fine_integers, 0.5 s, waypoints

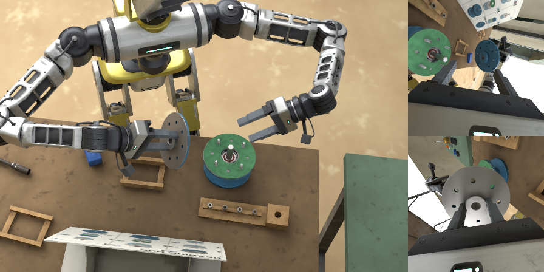R 379 -42 1006, -1 91 -42, -1 -42 -91, 46. L 414 163 1033, -4 -91 -42, -5 -41 91, 85. Base. Camera 1249 -288 2466, -50 20 -84, 28 96 6
37916,-4164,100632,-20071,18,92,4579,41448,16324,103273,19992,-718,-100,8539,0,0,0

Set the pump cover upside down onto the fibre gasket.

38585,-2820,104037,-17294,16,-18,3579,39844,11175,104930,17323,-278,-13,8539,-18,0,0
